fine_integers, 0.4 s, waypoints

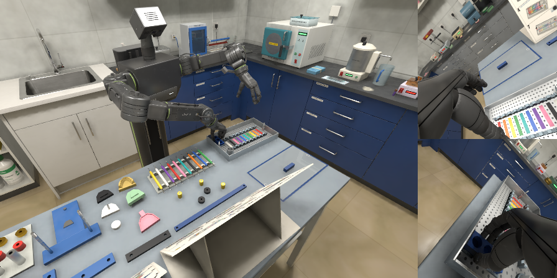R 462 66 24, -1 -5 -100, 23 97 -5, 23, tips 13 20 104, 20 55 105, 5 56 105, -8 35 47, -18 35 43. L 539 181 228, 0 0 -100, -100 0 0, 81, tips 13 10 103, 18 -89 104, 3 -90 105, -11 -90 102, -24 -88 86. Base. Camera 1005 -582 647, -55 59 -60, 73 68 0
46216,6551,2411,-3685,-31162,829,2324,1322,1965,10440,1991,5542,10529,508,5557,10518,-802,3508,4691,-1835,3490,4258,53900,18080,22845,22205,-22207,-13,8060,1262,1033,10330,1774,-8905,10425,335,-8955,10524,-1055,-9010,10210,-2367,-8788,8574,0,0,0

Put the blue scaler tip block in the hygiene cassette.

46295,6374,1854,-3694,-31270,50,846,1357,3495,10027,1895,4799,10328,488,4946,10301,-811,3476,4712,-1811,3492,4253,53910,18106,22827,22201,-22199,-11,8060,1262,1033,10330,1774,-8905,10425,334,-8955,10524,-1055,-9010,10210,-2367,-8788,8574,3,5,2
